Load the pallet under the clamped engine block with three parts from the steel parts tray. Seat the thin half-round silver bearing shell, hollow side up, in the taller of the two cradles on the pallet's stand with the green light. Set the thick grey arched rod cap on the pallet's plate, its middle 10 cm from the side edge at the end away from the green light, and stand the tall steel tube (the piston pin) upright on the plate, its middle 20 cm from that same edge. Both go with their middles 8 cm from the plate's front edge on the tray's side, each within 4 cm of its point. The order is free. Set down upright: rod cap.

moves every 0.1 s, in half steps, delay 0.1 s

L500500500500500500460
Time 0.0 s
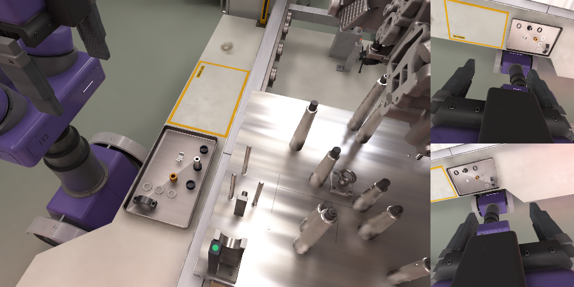C554 R459563318500600500471500404094e388527329 L495575424500600500471500404094e425529449

L496510493499500498460
L490524483498500493460
L480544467495500486500
L470564450493500479500
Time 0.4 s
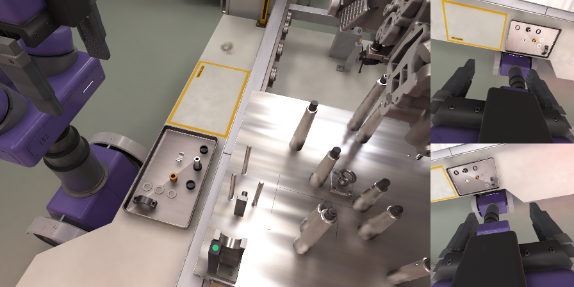C554 R459563318500600500471500404094e388527329 L494579421504600499471500404094e423528450

L465576440492498475500
L464578436492498475500
L464580436492500475460
L464582436493500473465
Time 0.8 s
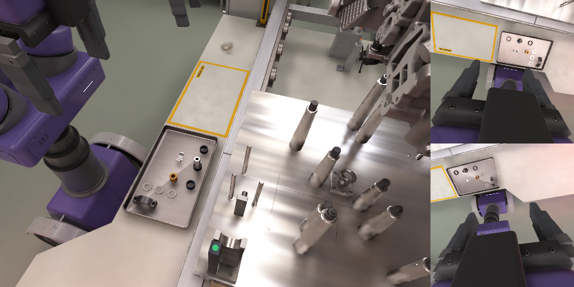C554 R459563318500600500471500404094e388527329 L487595409521598494472500404070e414524453

L461582437493500473500
L461580437492500475500
L462580436492500477500
L462582436493498481500
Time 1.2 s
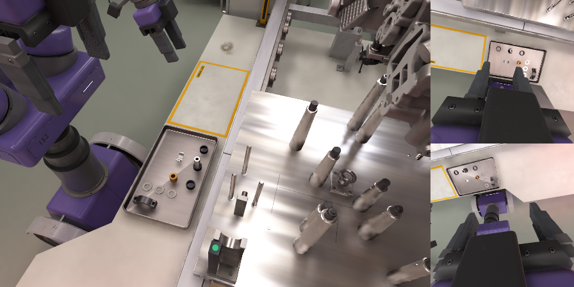C554 R459563318500600500471500404094e388527329 L479613395539591490472501404042e412523451

L459580437492498483500
L459580437494500486500
L459580437495500488500
L459582437496498491500
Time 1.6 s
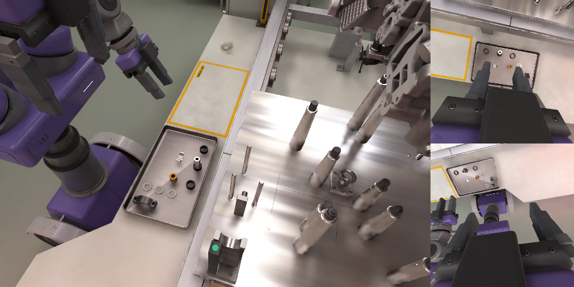C554 R459563318500600500471500404094e388527329 L470630382549586486472500404042e418524438

L459582437498498493500
L459582437497500495500
L459582437
L457582438
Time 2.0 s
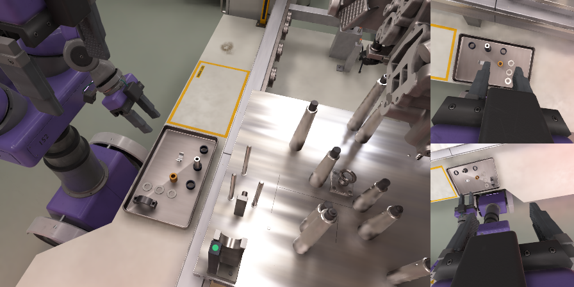C554 R459563318500600500471500404094e388527329 L461648368553583485472500404042e426532416

L458582441
L458584441
L462588444
L467592447
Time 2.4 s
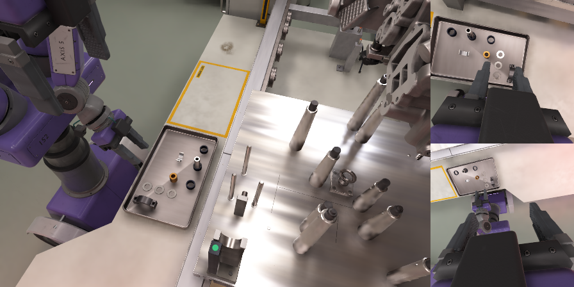C554 R459563318500600500471500404094e388527329 L452666355553583485473500404042e431547395

L473596453e497592427
L480598461
L489590472
L498578483
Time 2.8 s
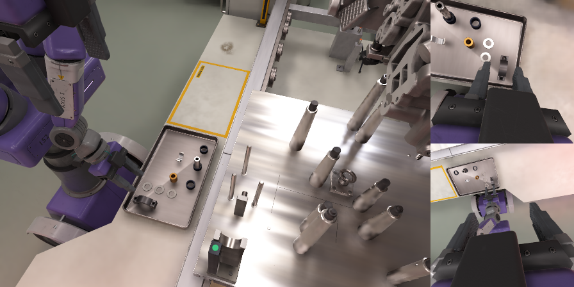C554 R459563318500600500471500404094e388527329 L447687346553583485473500404042e431566380

L504558493
L503540497
L502520499
L500508500
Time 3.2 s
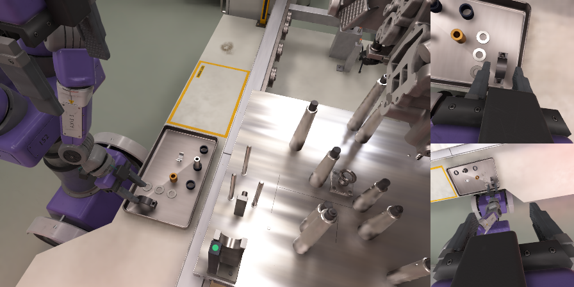C554 R459563318500600500471500404094e388527329 L447698344553583485473500404042e432579375

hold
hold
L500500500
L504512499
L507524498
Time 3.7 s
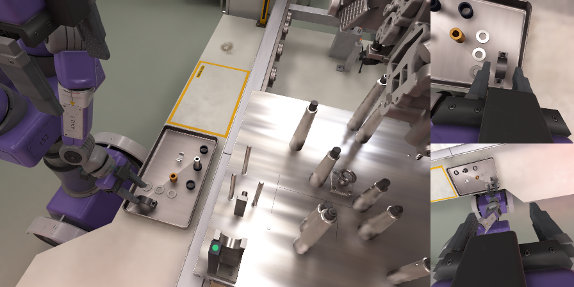C554 R459563318500600500471500404094e388527329 L447699344553583485473500404042e433580375

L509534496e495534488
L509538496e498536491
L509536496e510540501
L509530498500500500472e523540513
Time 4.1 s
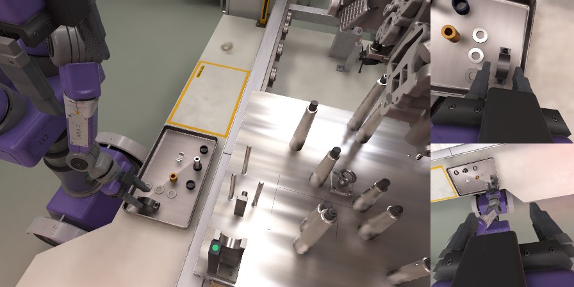C554 R459563318500600500471500404094e388527329 L449706344553583485473500404042e433586374

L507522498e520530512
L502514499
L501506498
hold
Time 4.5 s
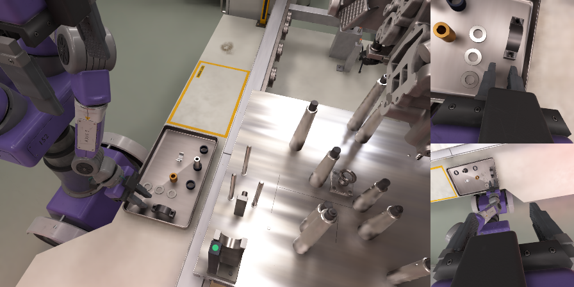C554 R459563318500600500471500404094e388527329 L450710343553583485473500404017e436592375

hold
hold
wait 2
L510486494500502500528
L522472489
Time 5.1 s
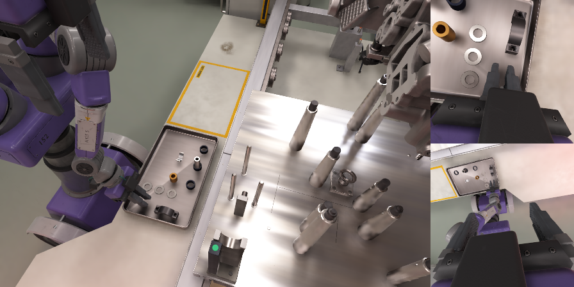C554 R459563318500600500471500404094e388527329 L450711343553583485473500404014e436593375

L539458480500504500500
L551454473500508500500
L556462470500508500500
L553476475500506500500
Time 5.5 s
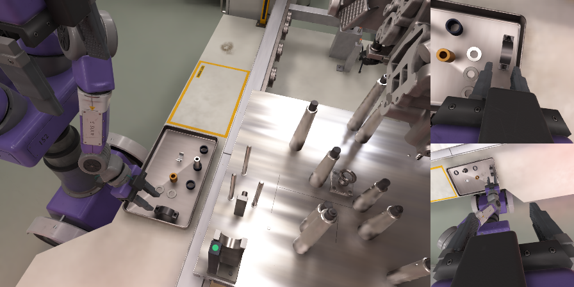C554 R459563318500600500471500404094e388527329 L459702338553583482468500405041e438586378

L538488482500504500500
L524494488
L512498493
hold
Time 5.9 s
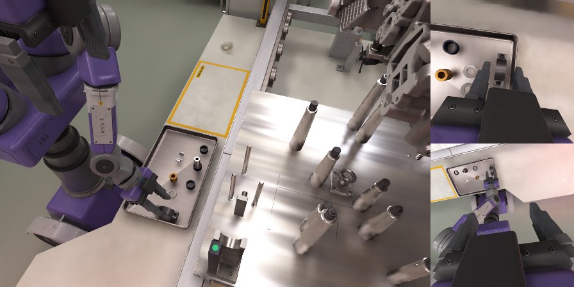C554 R459563318500600500471500404094e388527329 L466699335552583481466500406042e439584380

hold
hold
L504512499e497510495
L507524498500498500500e494522490
L509530498
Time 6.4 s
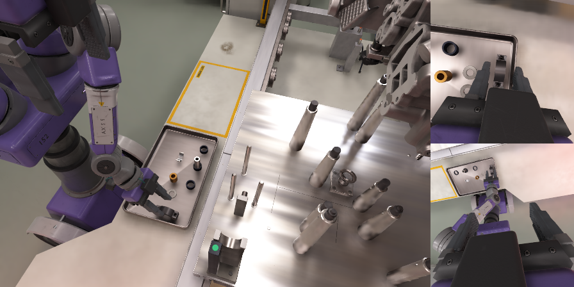C554 R459563318500600500471500404094e388527329 L467700335552583481466500406042e439585380

L509528498500498500472
L508520500500498500500
L504514499500498500500
hold
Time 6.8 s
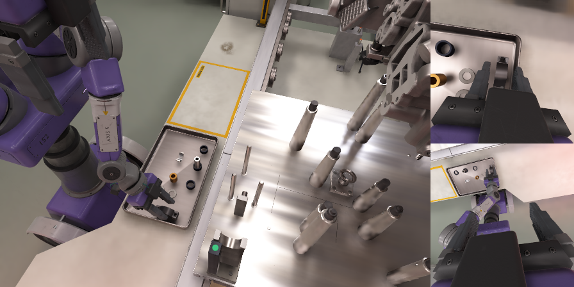C554 R459563318500600500471500404094e388527329 L469706334553583482468500405042e439590378

hold
hold
hold
hold
L500482500500500500490
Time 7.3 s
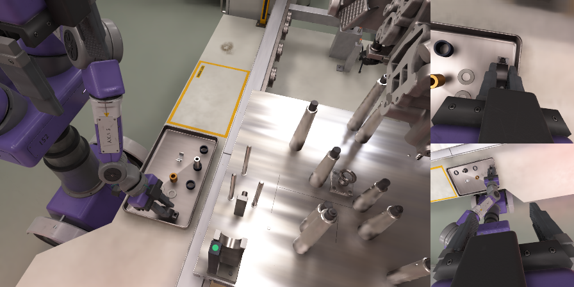C554 R459563318500600500471500404094e388527329 L469707334553583482468500405022e439591378

L501458502
L509426507500498500500
L516408517500494500500
L535404532500488500500
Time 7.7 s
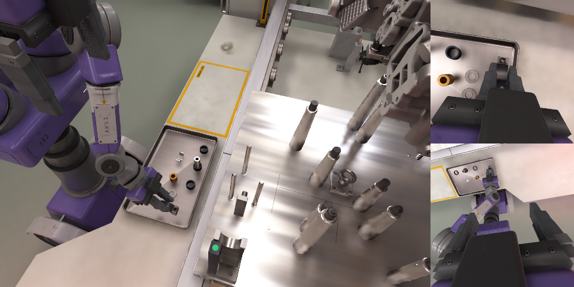C554 R459563318500600500471500404094e388527329 L470696335553583483469500405021e440583380

L549412549500484500500
L556418559500482500500e506428547
L556418559500482500500
L556418559501480498500
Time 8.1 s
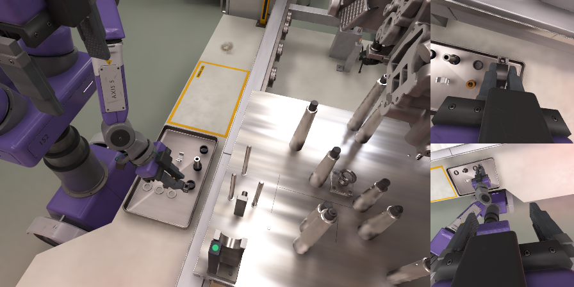C554 R459563318500600500471500404094e388527329 L480677346554583489480500402021e442566390

L558420560502480501500
L559420558502482501500
L559422558500482500500
L562428561501484498500
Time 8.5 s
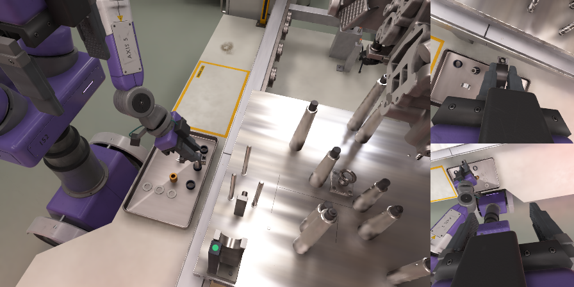C554 R459563318500600500471500404094e388527329 L491662357555583496492500400021e442554402

L572438563501486498500
L580452562500488500500
L587466561500490500500
L593480561
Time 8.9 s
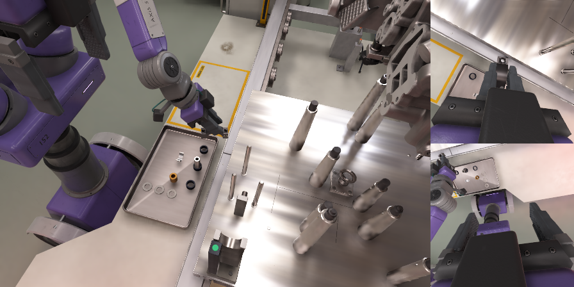C554 R459563318500600500471500404094e388527329 L508648371556583502504500400021e443548413

L596494560
L596500558
L597502556
L594504557
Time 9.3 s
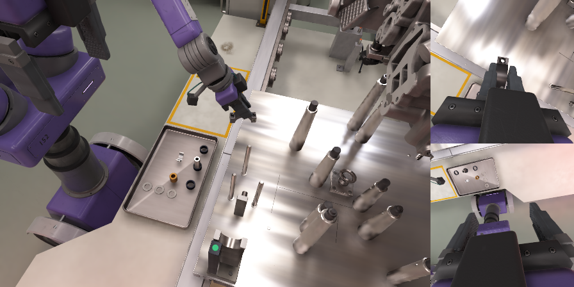C554 R459563318500600500471500404094e388527329 L529647384556583503505500400021e450553422

L588508556
L575518545
L556528532
L534528520
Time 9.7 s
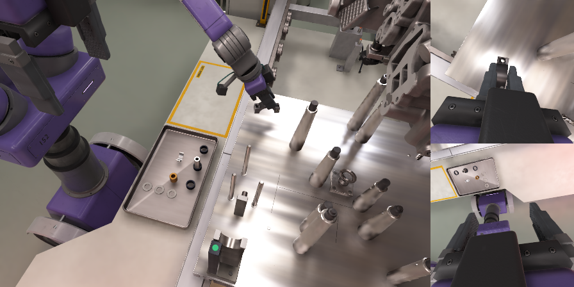C554 R459563318500600500471500404094e388527329 L546650395556583503505500400021e457564428

L516522509
L505512504
hold
L501498498
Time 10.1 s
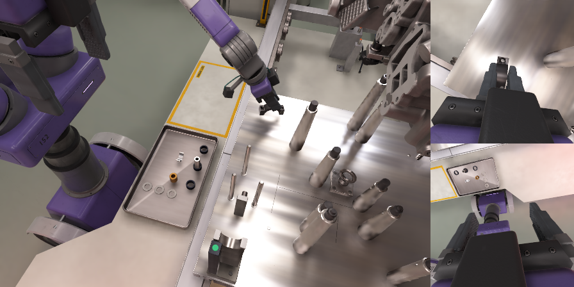C554 R459563318500600500471500404094e388527329 L550654397556583503505500400021e460570428

hold
hold
L500506500
L500512500
L500514500
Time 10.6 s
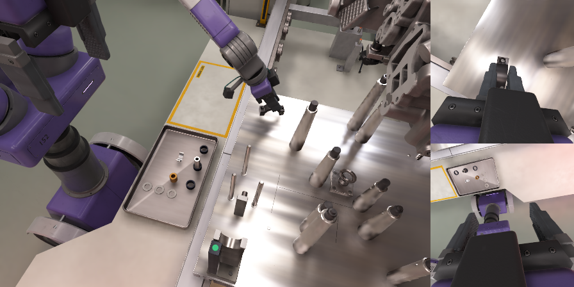C554 R459563318500600500471500404094e388527329 L550655397556583503505500400021e460570428

L501512498
L501510498
L500506500
hold
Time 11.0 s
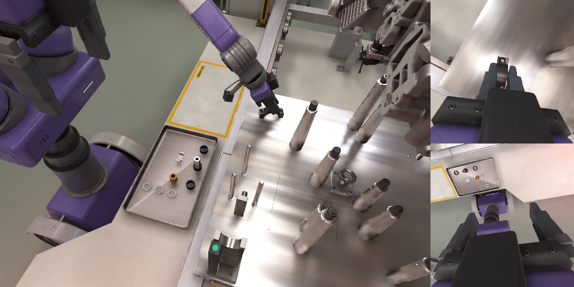C554 R459563318500600500471500404094e388527329 L550657396556583503505500400021e460572428

hold
L500500500
L500500500
L500500500500500500520
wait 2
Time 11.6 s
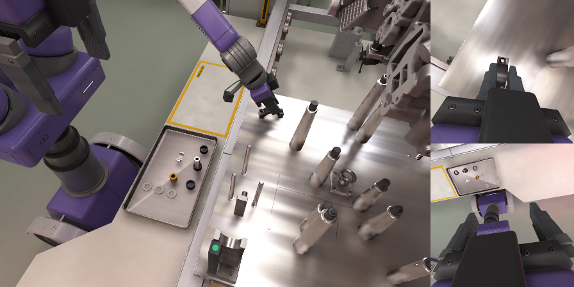C554 R459563318500600500471500404094e388527329 L550658396556583503505500400021e461572427

hold
hold
hold
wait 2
L490486499
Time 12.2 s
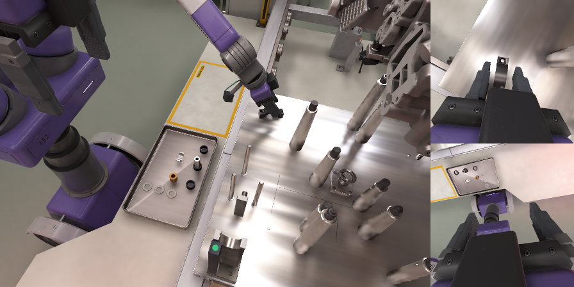C554 R459563318500600500471500404094e388527329 L550657396556583503505500400041e461572427

L476468497500500500503
L455448496e477438514
L436442493500502500500
L417458483500504500500
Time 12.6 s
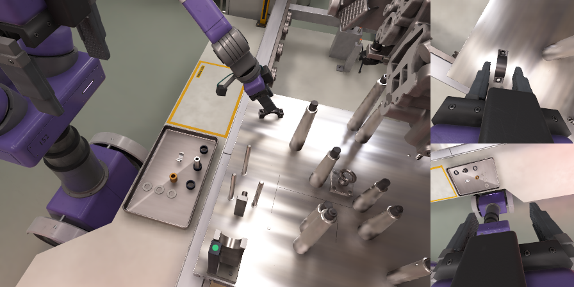C554 R459563318500600500471500404094e388527329 L543650396556583503505500400044e458564429

L403484477500506500500
L395500475501508498500
L395506475501508498500
L397518474501508498500e469466485
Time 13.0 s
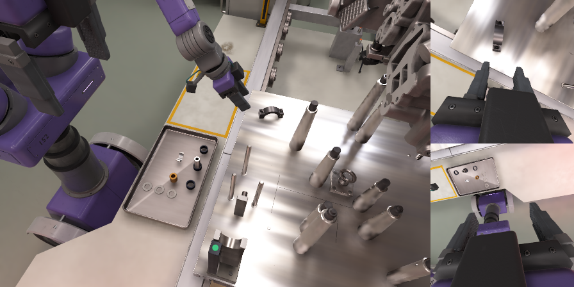C554 R459563318500600500471500404094e388527329 L522646391558582500500500400044e448548427

L402530473501508498500
L410550473500508500500
L421564472500506500500
L431576473501506498500
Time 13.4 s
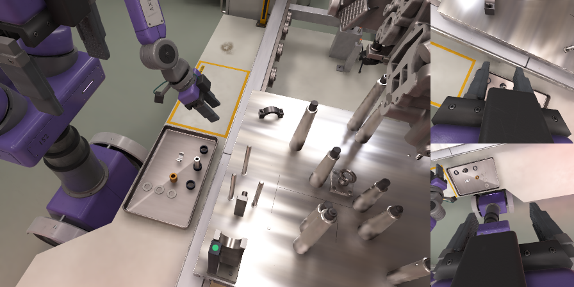C554 R459563318500600500471500404094e388527329 L502654386558581497494500400044e444544424

L437582474499506498500
L442588478498506499500
L450592480500506500500
L467596483501504498500e533584462
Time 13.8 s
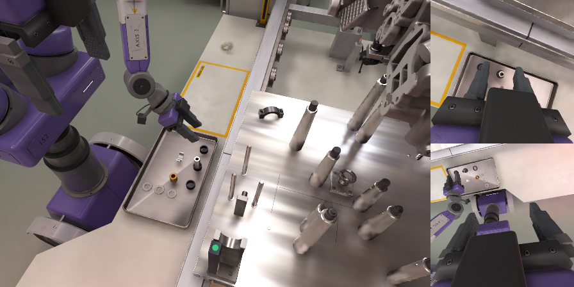C554 R459563318500600500471500404094e388527329 L489672380559580494489500401044e450555417

L485596487e529586464
L498584493e523580475
L505566497e518562488
L506546500e512542495
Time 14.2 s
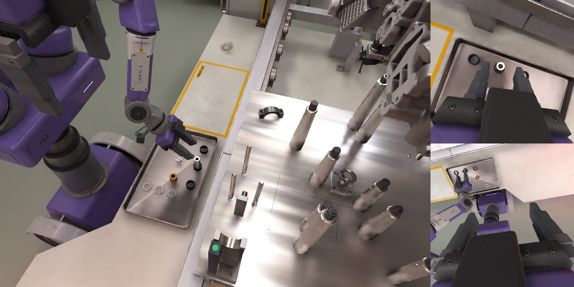C554 R459563318500600500471500404094e388527329 L486691378560580493488500401044e456573410

L504530501e507526498
L502514501
hold
hold
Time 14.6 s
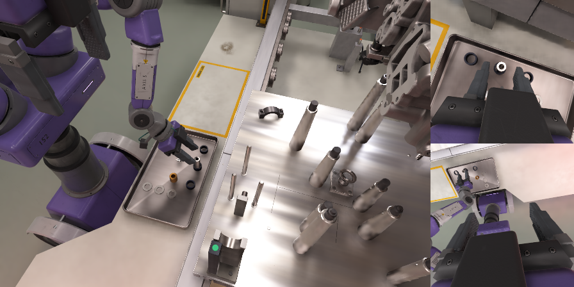C554 R459563318500600500471500404094e388527329 L487696378560580493488500401044e458580409

hold
L506516500
L515532498
L519540499
L517536498500502500467
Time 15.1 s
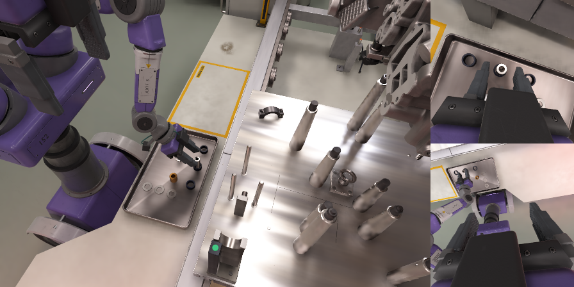C554 R459563318500600500471500404094e388527329 L489700378560580493488500401044e459583409

L513528499
L508518500
L504510499
hold
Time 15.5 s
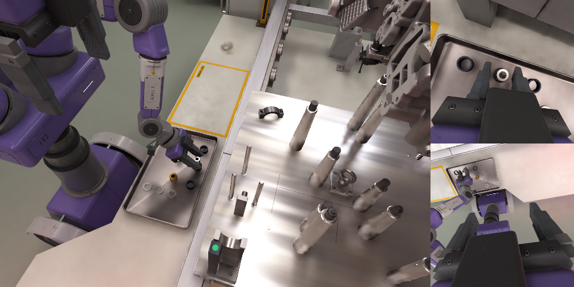C554 R459563318500600500471500404094e388527329 L491706378560580493487500401032e460589409

hold
hold
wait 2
L500480500500500500490
L500456500e494456500
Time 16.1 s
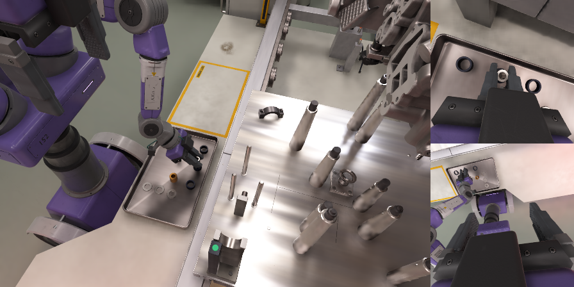C554 R459563318500600500471500404094e388527329 L492706378560580493487500401019e460589409

L506426500e488428505
L512406503500498500500e484412514
L522394504e478404521
L528394504500498500500e471408521
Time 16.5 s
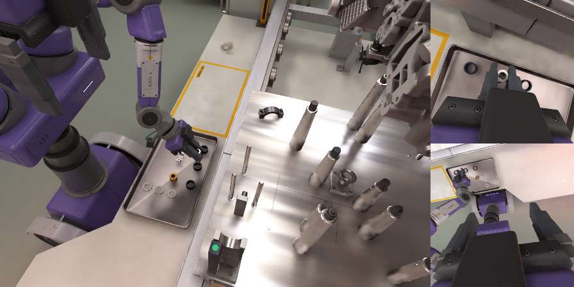C554 R459563318500600500471500404094e388527329 L493692378560580493488500401019e458576411

L532394505500496500500e464410519
L533394507e459414520
L536392506500498500500
L541396503500498500500
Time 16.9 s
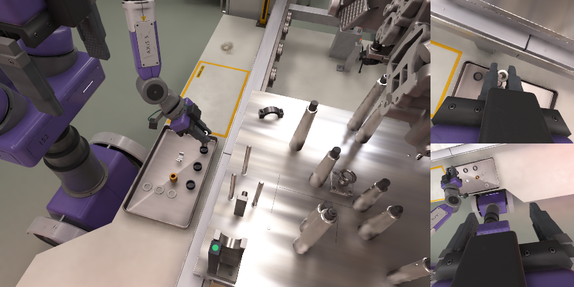C554 R459563318500600500471500404094e388527329 L499669379560580494490500401019e451556416

L557408497
L574424494500498500500
L591450486
L603472481
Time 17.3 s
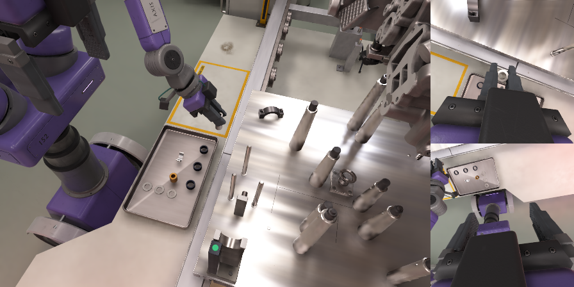C554 R459563318500600500471500404094e388527329 L511650379560580494491500400019e444546419

L605494479
L601506480501500498500
L581520483
L560530487
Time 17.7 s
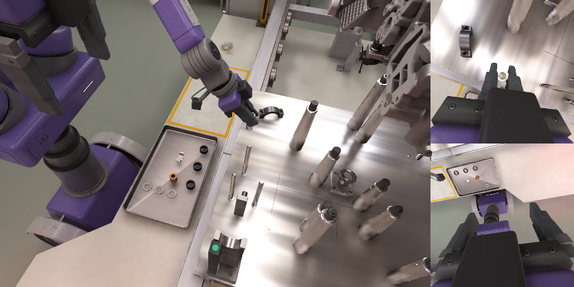C554 R459563318500600500471500404094e388527329 L530646375559580495491500400019e451557418

L536532491
L518526497
L506514500
hold
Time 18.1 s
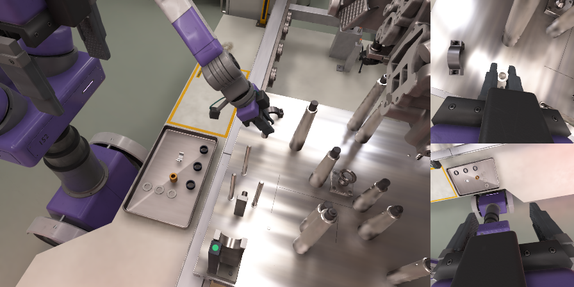C554 R459563318500600500471500404094e388527329 L542652372560580495491500400019e456567416

L500502500
hold
hold
L500506500
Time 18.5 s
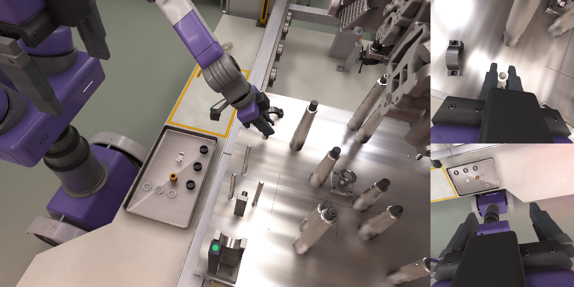C554 R459563318500600500471500404094e388527329 L542653372560580495491500400019e457568416

L500512500
L500516500
L498514499
L498512499
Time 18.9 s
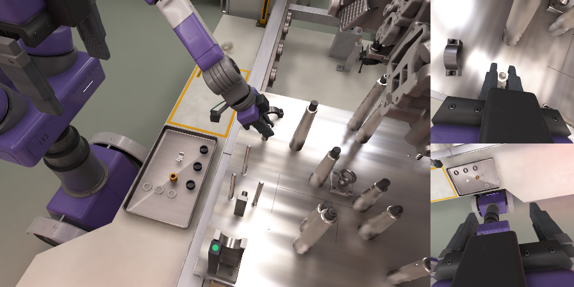C554 R459563318500600500471500404094e388527329 L542655372560580495491500400019e457569415

L500508500
hold
hold
L500502500500500500525
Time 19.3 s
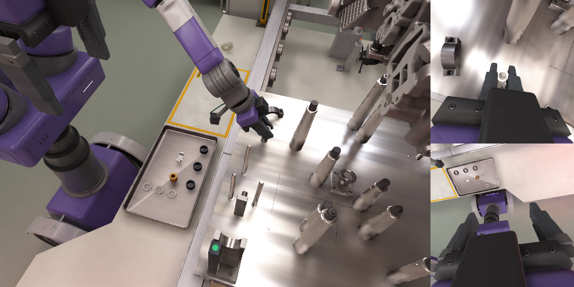C554 R459563318500600500471500404094e388527329 L542657372560580495491500400019e457570414

hold
hold
hold
hold
hold
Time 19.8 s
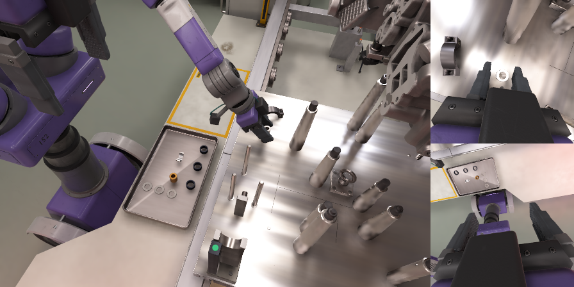C554 R459563318500600500471500404094e388527329 L542657372560580495491500400044e457570414

L498496499
L487484501
L474466503
L458440511
